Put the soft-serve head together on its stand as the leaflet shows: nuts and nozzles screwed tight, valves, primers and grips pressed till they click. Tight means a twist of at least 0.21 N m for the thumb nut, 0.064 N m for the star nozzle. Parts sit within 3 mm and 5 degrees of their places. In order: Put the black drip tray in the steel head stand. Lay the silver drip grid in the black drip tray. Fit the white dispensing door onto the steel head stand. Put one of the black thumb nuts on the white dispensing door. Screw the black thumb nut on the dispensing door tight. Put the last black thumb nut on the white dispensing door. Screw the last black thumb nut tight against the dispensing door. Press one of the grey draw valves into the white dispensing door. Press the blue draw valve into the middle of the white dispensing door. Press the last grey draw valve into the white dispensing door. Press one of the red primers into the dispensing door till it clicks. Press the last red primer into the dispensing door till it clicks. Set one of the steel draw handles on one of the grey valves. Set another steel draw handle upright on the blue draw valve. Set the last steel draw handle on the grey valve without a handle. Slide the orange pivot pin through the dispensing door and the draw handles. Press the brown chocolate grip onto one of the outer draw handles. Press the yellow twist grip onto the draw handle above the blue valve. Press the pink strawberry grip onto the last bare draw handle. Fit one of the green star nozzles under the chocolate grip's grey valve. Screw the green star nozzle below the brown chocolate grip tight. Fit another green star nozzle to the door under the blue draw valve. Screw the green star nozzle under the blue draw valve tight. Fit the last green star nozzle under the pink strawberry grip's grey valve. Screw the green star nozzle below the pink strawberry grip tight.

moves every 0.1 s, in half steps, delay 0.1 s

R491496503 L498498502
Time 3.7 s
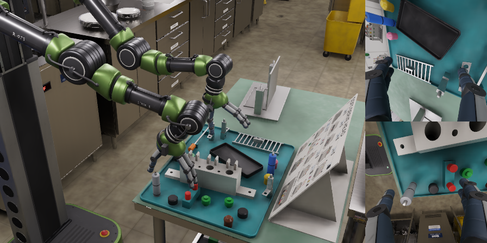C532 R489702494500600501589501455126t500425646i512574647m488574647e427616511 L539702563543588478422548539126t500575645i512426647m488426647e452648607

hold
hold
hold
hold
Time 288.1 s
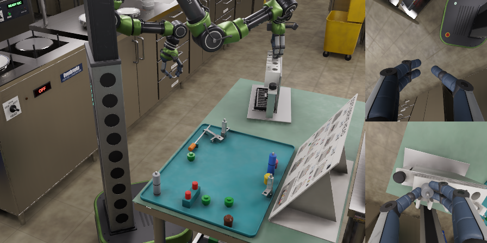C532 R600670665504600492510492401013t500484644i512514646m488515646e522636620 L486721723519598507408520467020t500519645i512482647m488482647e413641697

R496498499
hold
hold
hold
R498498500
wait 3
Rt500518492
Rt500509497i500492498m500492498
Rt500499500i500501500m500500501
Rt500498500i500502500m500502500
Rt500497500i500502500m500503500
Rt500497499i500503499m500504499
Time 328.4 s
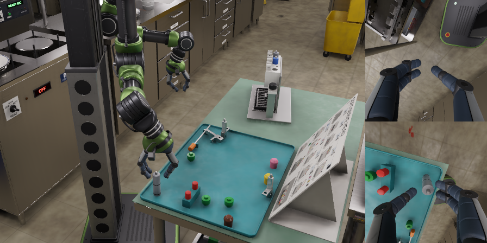C532 R479702495496600500401496511037t500472645i512527647m488527646e452647582 L495721683520598501402520496020t500519645i512482647m488482647e419641681

hold
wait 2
Rt500503500i500496500m500496500
Rt500504500i500495500
Ri500495500m500496500
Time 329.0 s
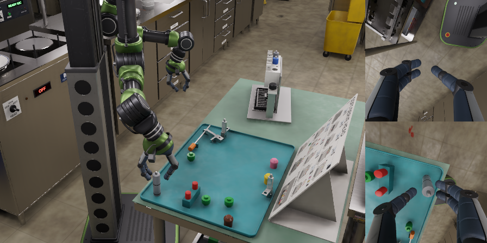C532 R479703495496600500401496511037t500473645i512526647m488526646e452647582 L495721683520598501402520496020t500519645i512482647m488482647e419641681

Rt500504500i500495500m500496500
Rt500504500i500495500m500496500
Rt500504500i500495500m500496500
Rt500504500i500495500m500496500
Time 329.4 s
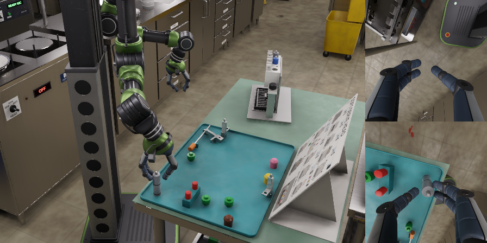C532 R479703495496600500401496511026t500478645i512520647m488521646e452647582 L495721683520598501402520496020t500519645i512482647m488482647e419641681

Rt500504500i500495500m500496500
Rt500504500i500495500m500496500
Rt500499500i500500499m500496500
Ri500500499m500496500
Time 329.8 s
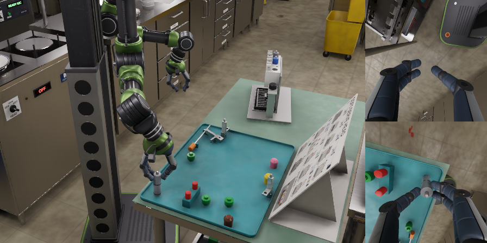C532 R479703495496600500401496511018t500481645i512516647m488517646e452647582 L495721683520598501402520496020t500519645i512482647m488482647e419641681

Rm500496500
R500498500m500501500
R500490500t500508497i500494498m500496498
R500480500t500513495i500491497m500493497
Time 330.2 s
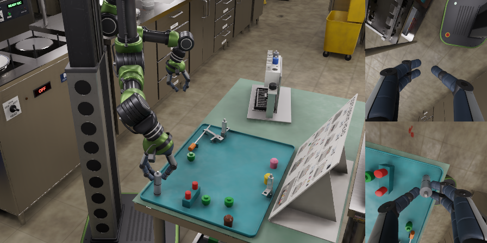C532 R479703495496600500401496511019t500479645i512516646m488514647e452647582 L495721683520598501402520496020t500519645i512482647m488482647e419641681

R498464500t500511496
R498452500t500511497i500490497m500491497
R498460500t500512496i500488496m500489496
hold
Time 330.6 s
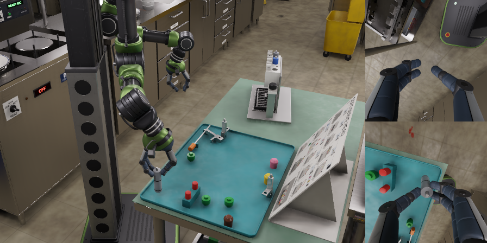C532 R479699495496600500401496511015t500483644i512516646m488514646e452647582 L495721683520598501402520496020t500519645i512482647m488482647e419641681

Rt500513495i500488495m500489496
R500498500t500514495i500487495
hold
Rt500514494m500489495
Rt500515494m500488495
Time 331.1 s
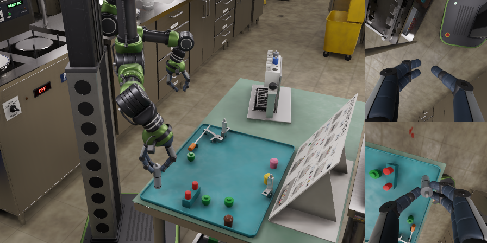C532 R479696495496600500401496511014t500483644i512515646m488513646e452647582 L495721683520598501402520496020t500519645i512482647m488482647e419641681

Ri500486495
hold
Rt500516494i500485494m500487495
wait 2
R513490519500494500500t500517493i500484493m500486494
R530480538500490500500
R550466562500482500500
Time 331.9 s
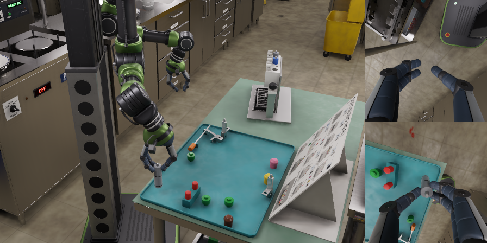C532 R480695496496600500401496509014t500483644i512515646m488513646e451647582 L495721683520598501402520496020t500519645i512482647m488482647e419641681

R565456581500476500500t500518492
R575450593500470500500
R580448600500468500500
R581450602502464500500
